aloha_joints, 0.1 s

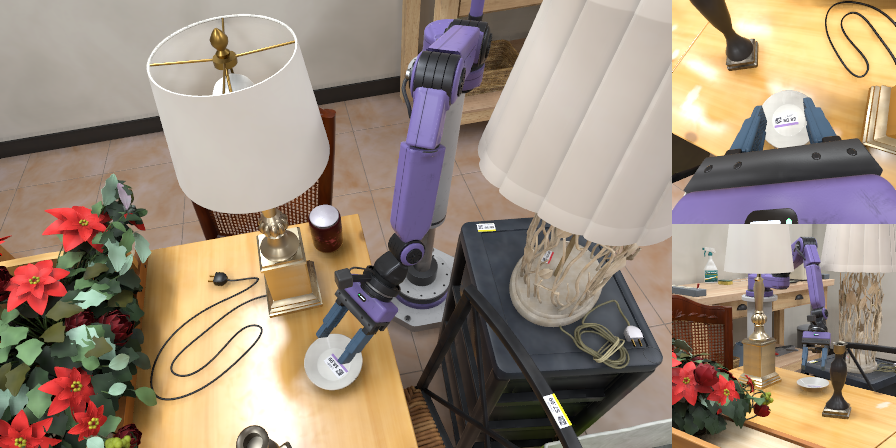R joints 49 26 65 93 -132 32 -22, 143 -648 80, -21 -73 -65, -96 28 0, 53. Camera 402 -898 847, -42 48 -77, 81 58 -8
[0.863, 0.452, 1.133, 1.615, -2.297, 0.551, -0.390, 0.56]

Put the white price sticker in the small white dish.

[0.849, 0.457, 1.003, 1.697, -2.159, 0.490, -0.510, 0.99]
